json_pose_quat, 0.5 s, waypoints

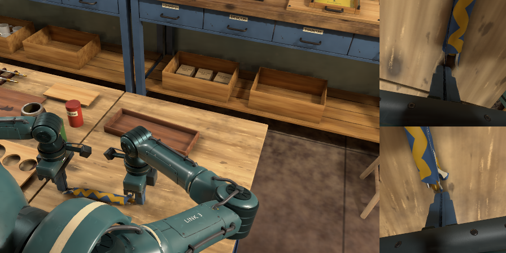R 444 -99 15, 0 0 -100, 99 13 0, 2. L 409 126 14, 0 0 -100, -99 -13 0, 2. Base. Camera -148 -415 816, 74 23 -63, 33 -94 4
{"right": {"position": [0.444, -0.099, 0.015], "rotation": [0.000, 0.661, 0.751, 0.000], "gripper": 0.002}, "left": {"position": [0.409, 0.126, 0.014], "rotation": [0.000, 0.750, -0.661, -0.002], "gripper": 0.002}, "base": [0.000, 0.000, 0.000]}

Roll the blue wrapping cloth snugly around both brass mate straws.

{"right": {"rotation": [0.000, 0.664, 0.748, -0.001], "gripper": 0.017}, "left": {"position": [0.410, 0.127, 0.014], "rotation": [0.000, 0.750, -0.661, 0.002], "gripper": 0.017}}
